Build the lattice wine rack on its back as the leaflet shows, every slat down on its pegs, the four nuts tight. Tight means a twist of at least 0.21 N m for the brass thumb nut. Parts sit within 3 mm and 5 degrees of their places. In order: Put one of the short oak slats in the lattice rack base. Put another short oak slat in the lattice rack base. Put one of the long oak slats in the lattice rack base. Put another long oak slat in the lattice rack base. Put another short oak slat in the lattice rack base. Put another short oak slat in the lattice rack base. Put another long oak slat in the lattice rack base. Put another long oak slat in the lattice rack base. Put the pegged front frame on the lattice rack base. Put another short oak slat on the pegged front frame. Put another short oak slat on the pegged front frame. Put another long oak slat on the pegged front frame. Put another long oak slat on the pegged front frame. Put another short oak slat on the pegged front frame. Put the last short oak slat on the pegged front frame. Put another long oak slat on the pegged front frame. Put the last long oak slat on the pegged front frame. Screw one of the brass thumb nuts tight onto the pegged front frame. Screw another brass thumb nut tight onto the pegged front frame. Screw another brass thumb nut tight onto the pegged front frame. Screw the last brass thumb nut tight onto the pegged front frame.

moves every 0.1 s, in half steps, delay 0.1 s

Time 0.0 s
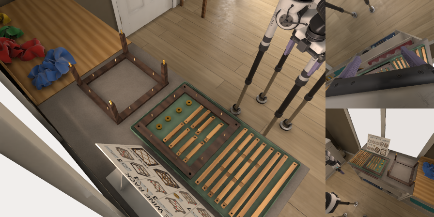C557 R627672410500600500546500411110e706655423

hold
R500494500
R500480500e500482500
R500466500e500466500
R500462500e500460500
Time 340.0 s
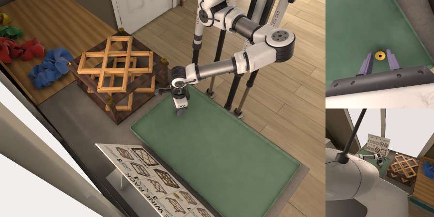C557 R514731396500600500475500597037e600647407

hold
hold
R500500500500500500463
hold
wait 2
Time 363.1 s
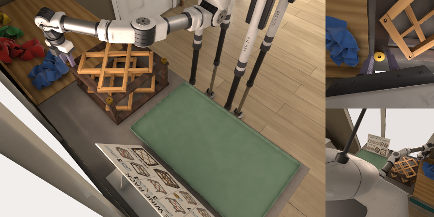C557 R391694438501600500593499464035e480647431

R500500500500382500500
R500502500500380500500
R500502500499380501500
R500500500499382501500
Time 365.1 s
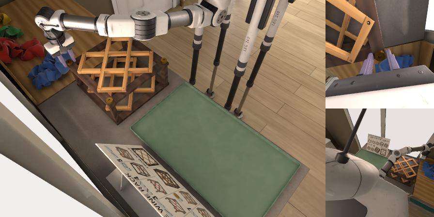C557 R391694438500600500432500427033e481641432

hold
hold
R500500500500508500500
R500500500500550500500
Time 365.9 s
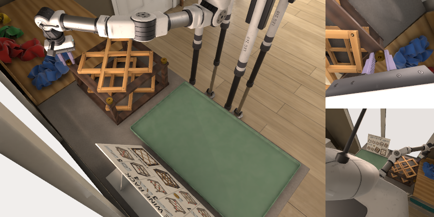C557 R391694438500600500401500486026e481642432

R500502500500620500500
R500502500500620500500
R501502501500620500500
R503502500500618500500
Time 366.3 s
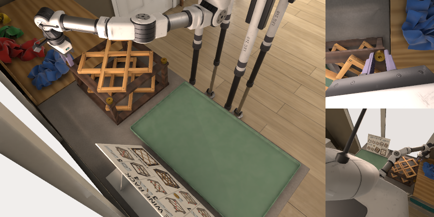C557 R390694438500600500428500569026e480643432

R503502500500618500500
R504502499500620500500
R504502499500620500500
R504502499499618499500
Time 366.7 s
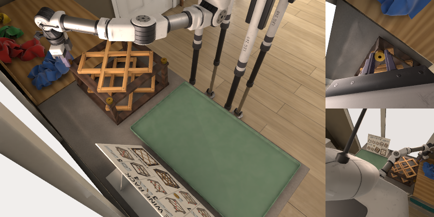C557 R390694438499600500509500600026e481645431

R501502499499618499500
R501502499499620499500
R501502499500620500500
R501502499500618500500
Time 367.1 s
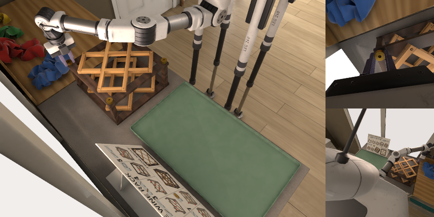C557 R391694438500600500584500555025e480646431

R501502499500618500500
R501502499500620500500
R501502499500620500500
R501502499500618500500
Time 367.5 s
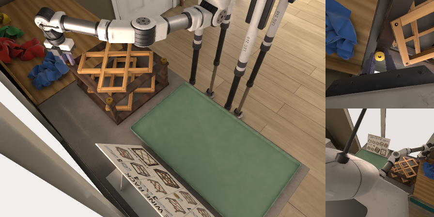C557 R391694438500600500595500469025e480647431

R501502499500618500500
R501502499500620500500
R501502499500612500515
R500502497500568500510
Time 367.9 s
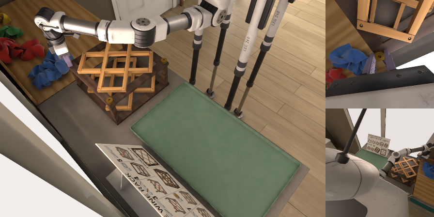C557 R391694438500600500536500407025e480648431

R500500497500524500500
hold
hold
R500500500
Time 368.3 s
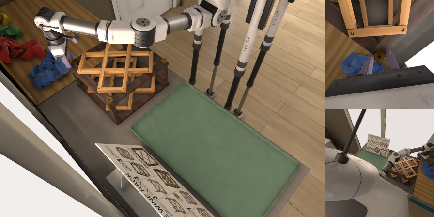C557 R391694438500600500516500401035e480648431

hold
hold
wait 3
R500500500500450500500
R500500500500400500500
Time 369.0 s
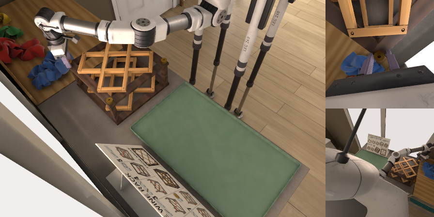C557 R391694438500600500521500402035e480648431

R501500499500382500500
R500500500500382500500
R500500500500382500500
R501500501500380500500
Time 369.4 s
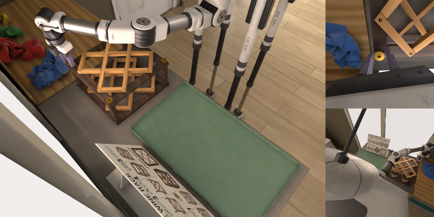C557 R391694438500600500588500453035e480647431

R501500501500380500500
R500500500500382500500
R500500500500382500500
R500500500500380500500
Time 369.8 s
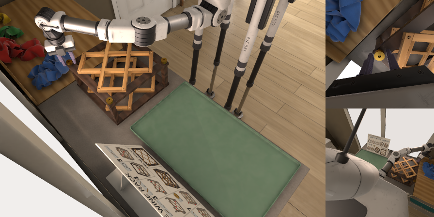C557 R391694438500600500592500540035e480646431

R500500500500380500500
R500500500500382500500
R500500500500382500500
R500500500500382500500
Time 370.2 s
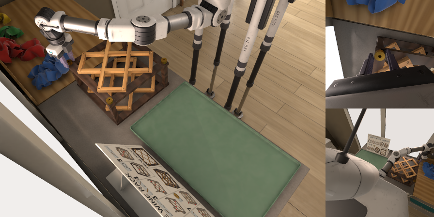C557 R391694438500600500526500597035e480645431

R500500500500380500500
R500500500500380500500
R500498500500382500500
R500498500500382500500
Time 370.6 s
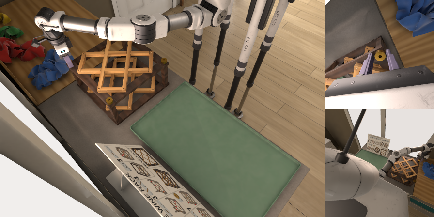C557 R391694438500600500440500580035e481644431

R500498500500382500500
R500500500500380500500
R500500500500380500500
R500500500500382500500
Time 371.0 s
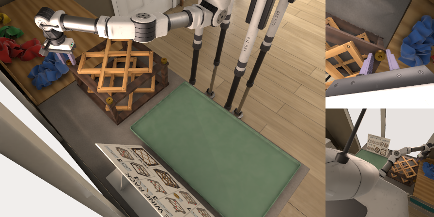C557 R391694438500600500400500503035e481643431

R500500500499382499500
R500500500500390500465
R500500500500430500500
hold
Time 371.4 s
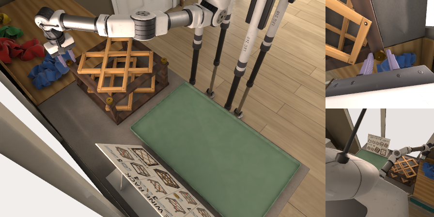C557 R391694438500600500430500429035e481641432

R500498500500496500500
hold
hold
R500500500500508500500
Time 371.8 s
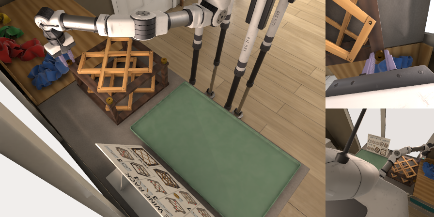C557 R391694438500600500433500426026e481641432

R500500500500546500500
R500500500500588500500
R500502500500608500500
R500502500500610500500
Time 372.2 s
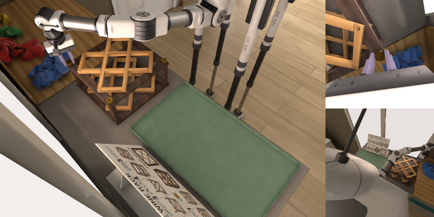C557 R391694438500600500408500462026e481641432

R501502501500610500500
R501502501500612500500
R501502501500612500500
R501502501500610500500
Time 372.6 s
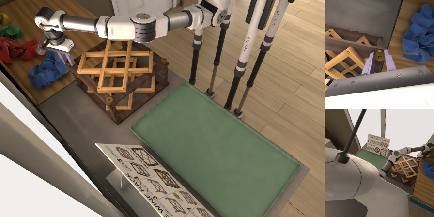C557 R391694438499600500410500543026e481643431

R503502500500610500500
R503502500500612500500
R503502500499612499500
R503502500499610499500
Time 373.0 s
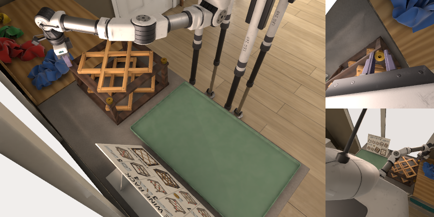C557 R391694438499600500472500596025e481644431

R501502499499610499500
R501502499499612499500
R501502499499612499500
R503502497499610499500
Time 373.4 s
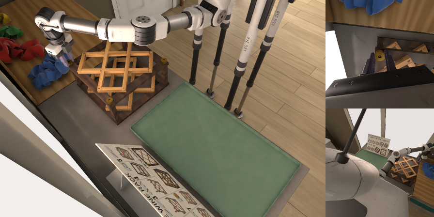C557 R391694438500600501552500585025e480645431

R503502497500610500500
R503502497500610500500
R503502497500612500500
R501502499500614500500
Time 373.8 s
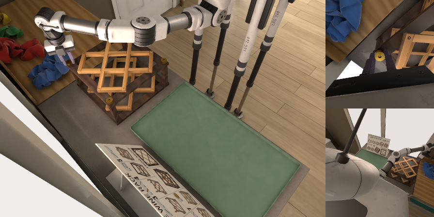C557 R391694438500600500598500520026e480646431

R500502500500616500500
R501500501499606499500
R501500501499566499500
R503500500500524500500
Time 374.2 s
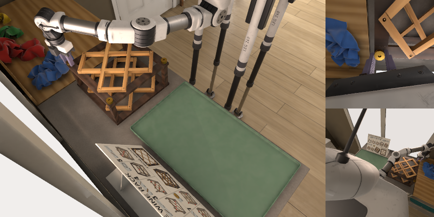C557 R391694438500600500584500446026e480647431

hold
hold
R501500501500532500500
R501500501500562500500
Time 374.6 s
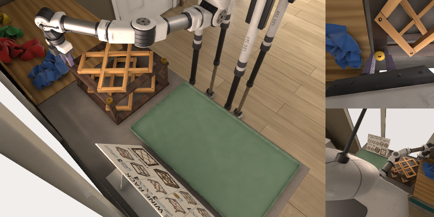C557 R391694438500600500580500441026e480647431

R503500500500572500500
R501500499499570499500
R501500499499570499500
R501500499500566500500
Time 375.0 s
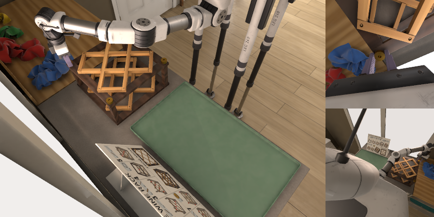C557 R391694438500600500540500408027e480648431

R501500499500540500500
R500500497500516500500
hold
hold
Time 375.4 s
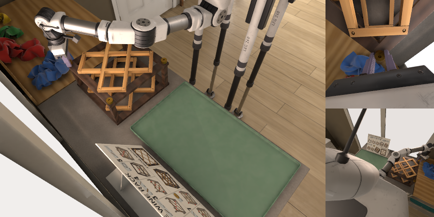C557 R391694438500600500517500401026e480648431

R501500499500502500515
hold
hold
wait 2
R499500501
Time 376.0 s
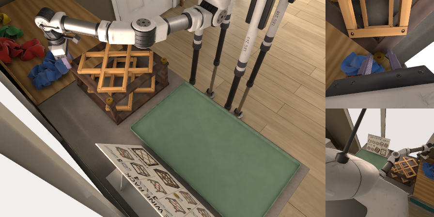C557 R391694438500600500517500401041e480648430

R499494501
R500464503
R504432504500500500540
R518410507500500500540
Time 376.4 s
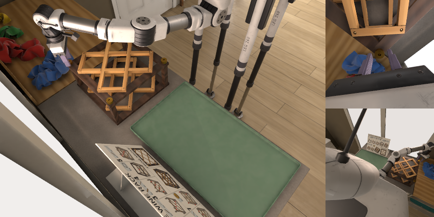C557 R391689438500600500516500401041e480646431

R537406509500500500540
R554418515500500500540
R563438519500500500540
R555468516500500500540
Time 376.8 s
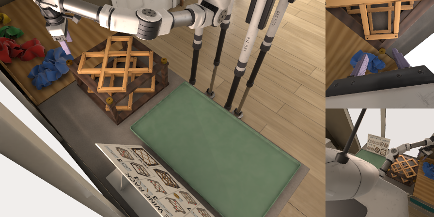C557 R400671441500600500516500401073e485637429

R541494510500500497530
R523504506
hold
hold
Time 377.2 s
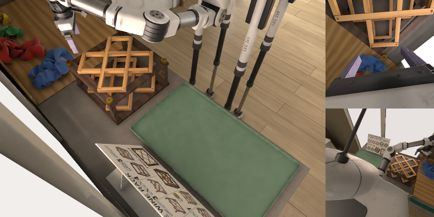C557 R408668443500600499516499401110e492634422

hold
hold
hold
hold
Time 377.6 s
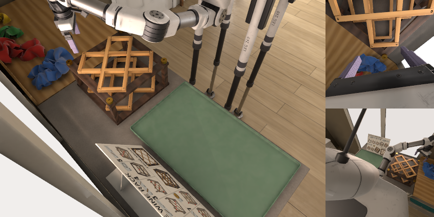C557 R408668443501600500516500401110e492634422

hold
hold
hold
